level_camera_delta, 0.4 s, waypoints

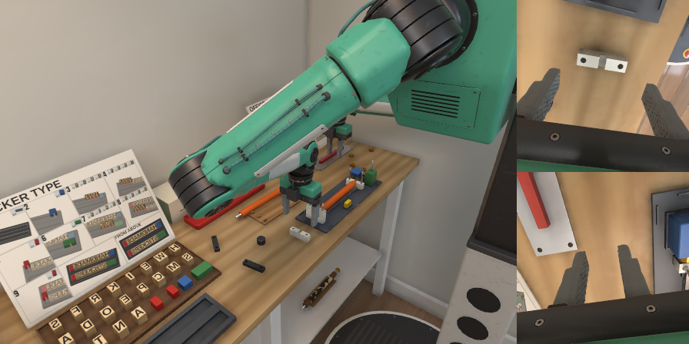R 266 604 1206, 0 100 0, 74 0 -67, 31. L 93 611 817, 0 100 0, 77 0 -64, 86. Base. Camera 694, -2 49 87, 100 5 0

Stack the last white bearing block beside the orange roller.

R500500500 L501568504500500500500 B500500500
